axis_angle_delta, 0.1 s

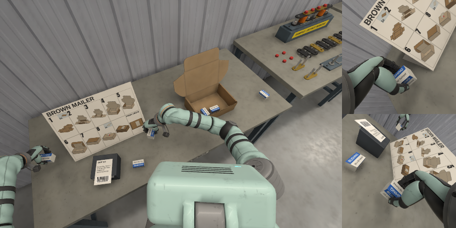R 508 -42 104, 0 0 -100, 63 78 0, 27, tips 13 18 105, 18 57 105, 3 58 105. L 602 446 127, 0 1 -100, -94 35 1, 27, tips 12 -18 104, 19 -58 105, 4 -59 105. Base. Camera 78 53 896, 50 -25 -83, -46 -89 -2

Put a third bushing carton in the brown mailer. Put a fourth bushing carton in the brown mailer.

right position: 0.5 -1.6 1.0; rotation: -0.01 0.01 1.00 6.0; gripper: 1.3; thumb: 0.2 2.7 -0.9; index: -0.1 -1.8 -0.6; middle: 0.0 -1.0 -0.3
left position: -0.8 -1.8 0.9; rotation: -0.04 0.00 -1.00 14.5; gripper: 1.3; thumb: 0.3 -2.7 -0.9; index: -0.2 1.7 -0.6; middle: 0.0 0.9 -0.3
base: 0.0 0.0 0.0
